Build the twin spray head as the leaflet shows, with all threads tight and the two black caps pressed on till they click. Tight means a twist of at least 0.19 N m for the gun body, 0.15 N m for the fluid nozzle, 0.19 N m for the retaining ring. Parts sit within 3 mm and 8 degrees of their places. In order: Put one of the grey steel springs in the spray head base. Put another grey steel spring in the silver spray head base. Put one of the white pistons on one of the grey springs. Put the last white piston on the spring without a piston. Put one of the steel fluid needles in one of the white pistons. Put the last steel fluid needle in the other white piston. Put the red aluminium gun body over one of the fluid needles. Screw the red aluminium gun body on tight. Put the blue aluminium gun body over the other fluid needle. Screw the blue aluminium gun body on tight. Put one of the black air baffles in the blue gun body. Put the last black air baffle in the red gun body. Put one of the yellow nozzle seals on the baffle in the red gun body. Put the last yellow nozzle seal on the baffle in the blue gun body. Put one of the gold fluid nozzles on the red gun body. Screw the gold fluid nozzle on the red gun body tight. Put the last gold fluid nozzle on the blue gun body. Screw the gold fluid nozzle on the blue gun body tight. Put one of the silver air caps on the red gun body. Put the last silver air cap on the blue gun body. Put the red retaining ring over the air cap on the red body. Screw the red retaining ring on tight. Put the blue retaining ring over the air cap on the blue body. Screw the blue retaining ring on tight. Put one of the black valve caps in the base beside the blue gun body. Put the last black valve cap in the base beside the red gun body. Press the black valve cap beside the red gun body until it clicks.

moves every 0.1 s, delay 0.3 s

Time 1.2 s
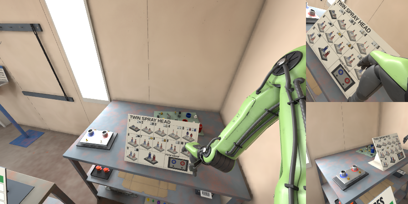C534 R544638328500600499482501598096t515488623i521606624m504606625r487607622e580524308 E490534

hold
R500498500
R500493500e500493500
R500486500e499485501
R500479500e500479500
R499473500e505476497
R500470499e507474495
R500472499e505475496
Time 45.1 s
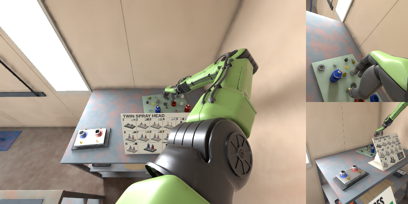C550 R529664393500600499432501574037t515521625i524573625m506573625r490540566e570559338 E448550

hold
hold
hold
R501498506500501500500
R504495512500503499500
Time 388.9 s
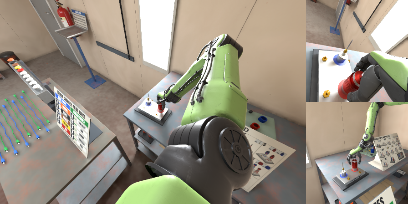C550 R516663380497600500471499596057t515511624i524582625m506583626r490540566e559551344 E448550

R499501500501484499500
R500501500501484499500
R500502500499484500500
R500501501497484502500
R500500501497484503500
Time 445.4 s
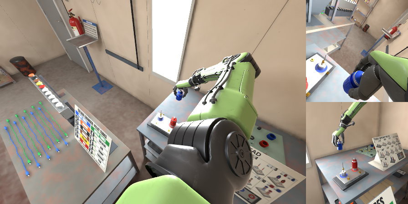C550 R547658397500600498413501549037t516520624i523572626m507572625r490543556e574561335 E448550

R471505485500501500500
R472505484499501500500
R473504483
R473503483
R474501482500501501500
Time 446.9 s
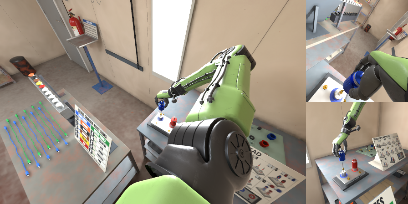C550 R516663379500600496414502551037t515520624i523572626m507572625r490543556e570557338 E448550

R500500500
R500504500e500505500
R500507500e500508500
R499506500e500507500
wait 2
R500499499
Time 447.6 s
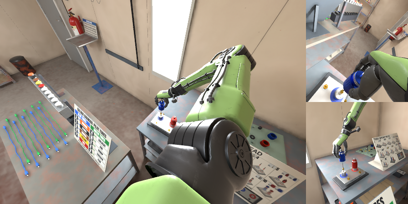C550 R516663379500600496414502551037t515520624i523572626m507572625r490543556e570557338 E448550

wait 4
R500500499
hold
hold
R500499500
hold
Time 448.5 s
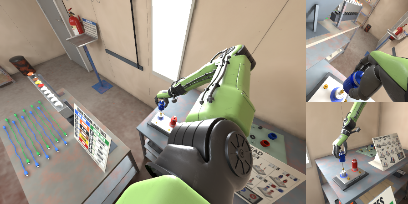C550 R516663379500600496414502551037t515520624i523572626m507572625r490543556e570557338 E448550

R500502500
R500508500e500509500
R500513500e500514500
R499512500t500514497i500492498e500513500
R499506500
hold
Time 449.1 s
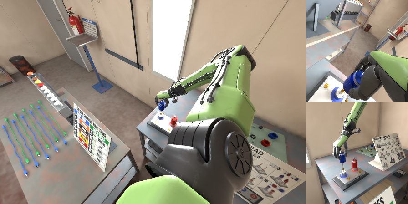C550 R516663378500600496414502551037t515520624i523572626m507572625r490543556e570556338 E448550

hold
hold
hold
R500501500
R500505500e500506500
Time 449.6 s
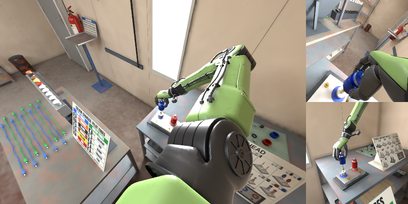C550 R516663379500600496414502551037t514520624i525571625m507572625r490543556e570557338 E448550

R500513500e500514500
R499521500e501520500
R499527500e501525499
R499529501t502515497m499492497e502525499
R499528501e501525499
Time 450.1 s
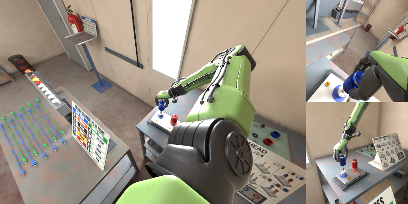C550 R516664378500600496414502551037t514520624i525571625m507572625r490543556e570556338 E448550

R498523501e499522501
R498515501e497516502
hold
hold
hold
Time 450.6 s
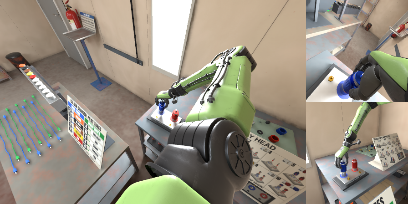C550 R516664378500600496414502551036t515520624i524571625m506572625r490543556e570556338 E448550

hold
hold
R499501500
R499505500e500506500
R499508500e500509500
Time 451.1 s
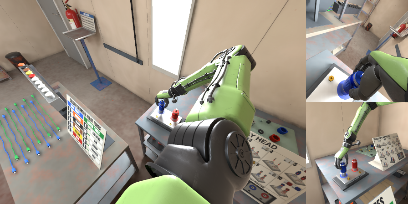C550 R516663379500600496414502551036t515520624i524571625m506572625r490543556e570557338 E448550

R500507500e500508500
hold
Ri499494499m500494499
hold
hold
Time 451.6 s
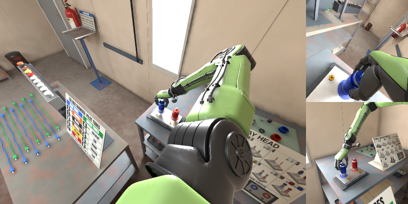C550 R516663379500600496414502551036t514519624i524570625m506571624r490543556e570557339 E448550

R501503499500506500500
R501505499500513500500
R501505499500516500500
R501505499499517500500
R501505499499517500500
R501504500500517500500t504515498
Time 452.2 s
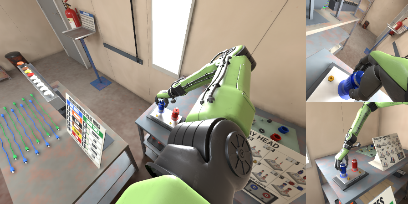C550 R516663379499600497418502558036t514519624i524570625m506571624r490543556e570558339 E448550

R501503499500516500500
R501502499500516500500
R501502499499516500500
R501501499499517500500
R501501499500517499500
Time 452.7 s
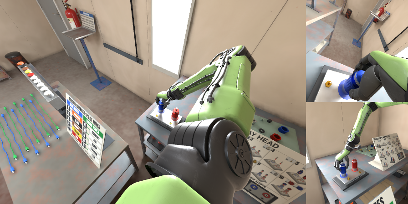C550 R516664379498600497438501579036t514519624i524570625m506572624r490543556e570557339 E448550

R501502498500516499500
R501502498500510500500
Rt502512498i498495499m500495499
Rt501504500i499498500m500498500
Rt500499500i500501500m500501500
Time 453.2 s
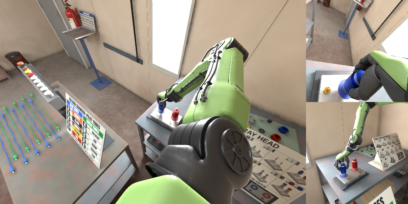C550 R516664379498600497461502592036t515520624i525571625m506572625r490543556e562553343 E448550

Rt500497500i501502500m500502500
Rt500496500i500503500m500503500
Rt500496500i500503500m500503500
Rt501493500i500509500m500508500r500499504
Ri500508500r500499505
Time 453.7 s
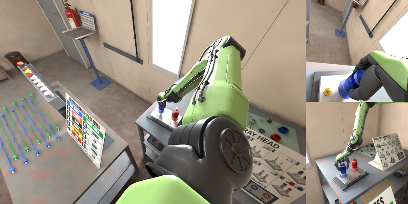C550 R516664379498600497466502594040t514518624i525573625m506574625r490543556e561552343 E448550

Ri499506500r500500506
Rt500499500r500499506
R499500500500499500500
R499500500501494499500r500499503
R499499500502488498500
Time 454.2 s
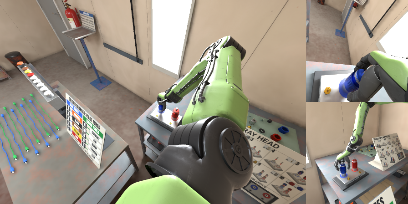C550 R517664378498600497466502594057t515511624i524582626m506583625r490542561e561552343 E448550

R500499500502485498500
R500499500502484498500
R499501500502484498500
R499502499501484499500
R499502500499484500500
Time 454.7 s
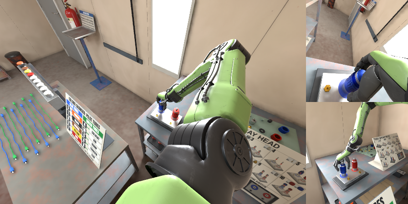C550 R516664379500600499454501589057t515510624i524583626m506583625r490540566e566554341 E448550

R501501501497484502500
R500500501497484503500r500500501
R500498500498484502500
R500498499501484500500
R500498499503484499500
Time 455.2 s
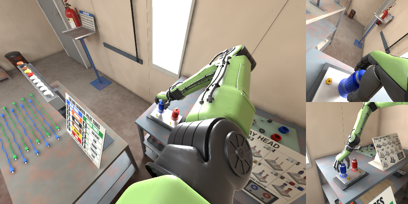C550 R516665379501600499430502571057t515510624i524583626m506583625r490540566e570558338 E448550

R500498499504484499500
R500498498505484498500
R500498498505485498500
R500498499505486498500
R500499500504491499500
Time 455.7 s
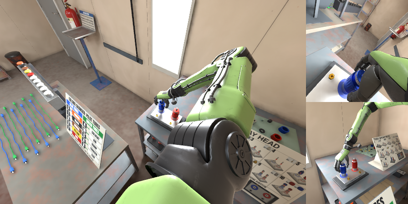C550 R516664379501600501412501548057t515510624i524583626m506583625r490540566e571558337 E448550

hold
R500500499500499500500
hold
hold
Rt500504500i500496500m501496500
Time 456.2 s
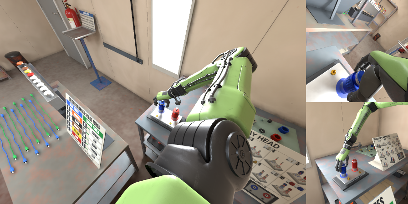C550 R516664378503600509405500530057t515510624i524583626m506583625r490540566e571558337 E448550

Rt500505500i500495500m501495500
Rt500505500i500495500m500495500
Rt500504500i500495500m500495500
Rt500504500i500495500m500495500
Rt500504500i500495500m500495500
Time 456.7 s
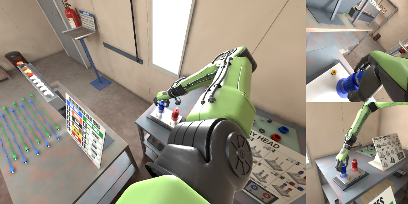C550 R516663378503600508405500530050t515514624i524579626m507579625r490540566e571558337 E448550

Rt500504500i500494500m500495500
Rt500504500i500494500m500501500
Rt500502500i500498500m500499500
R500500500t500508499i499497499m500496499r500500498
R500500500500501500500t501512497i499495498m500494498r500500497
R500501501498507501500t501510498m500495499
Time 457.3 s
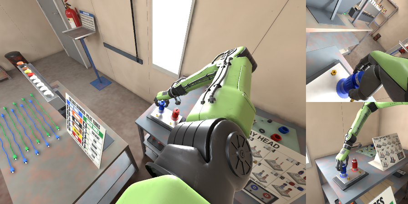C550 R516663378503600508405500530039t515519625i524572626m506574626r490540566e571558337 E448550

R500501501495513501500t501510498r500500497
R500501501494516502500r500500497
R500501501495516502500r500500497
R500502501495516502500r500500497
R501502501496516501500t502512498i499494499m499494498
R500503500498516500500t502514497r500501497
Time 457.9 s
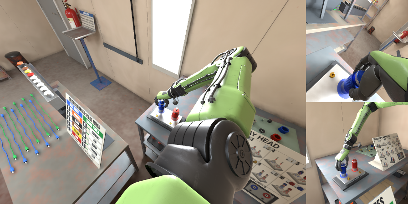C550 R516664378501600502411500546037t515520624i524572625m507573625r490541561e571558338 E448550

R500503500501517499500t502515497i499493499m500493498
R501503500503517498500t502516497r500501498
R501502499503516498500m500494499r500501499
R501501499501516499500
R501501500500516500500r499501499
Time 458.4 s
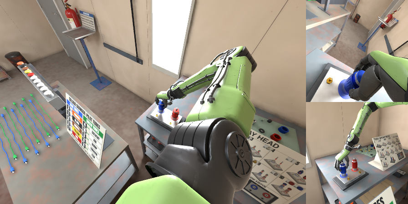C550 R516664379500600499429501570037t515519624i523571625m506572624r490541557e571558338 E448550

R501500500499516501500
R502500500498517501500
R502500500499517501500
R501500500500516501500
R500501500501516502500
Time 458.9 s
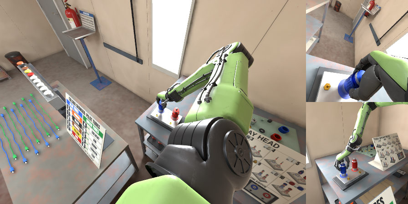C550 R516664379500600500451501587037t515520624i524571625m506573625r489543556e568556340 E448550

R501501500500516504500
R501500500499516506500
R502500500499515508500e497499501
R502500500499510506500e503502499
Rt501511498i499494499m500494499e503502499
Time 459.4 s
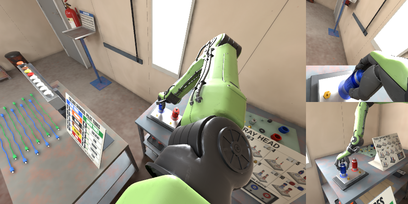C550 R516664379495600500479499598037t515521624i524572625m506573625r489543556e558551345 E448550

Rt500504500i500498500m500498500
Rt500499500i500501500m500501500
Rt500498500i500502500m500502500
Rt500497500i500503500m500503500
Rt500496500i500504500m500504500
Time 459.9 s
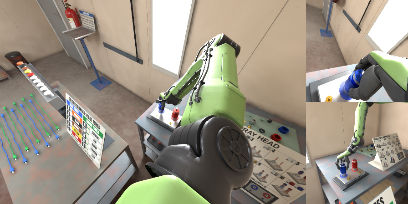C550 R517664379488599499491499600038t515520624i524572626m506574625r489543556e557551345 E448550

Rt500493500i500508500m500507500r500498504
Rr500499505
Rr500500506
Rr501499506
R499500500500499499500
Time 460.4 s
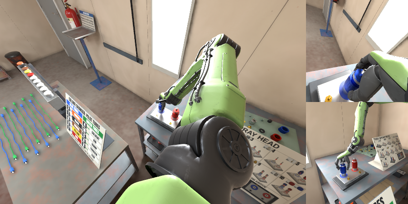C550 R517664379488599499490499600052t515513624i524580626m506580625r489542558e557552345 E448550

R499500499501494496500r500499503
R498500499501488492500
R499500500501484492500r500500501
R499500500500483494500
R500499500499484497500
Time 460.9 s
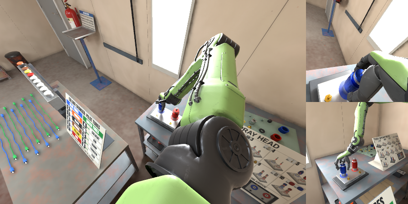C550 R517664379491600500487499599056t515511624i524582626m506582625r490540565e557551345 E448550

R499499500500484499500
R499500500501484500500
R499501499501484499500
R500502499501484499500
R500501500501484498500
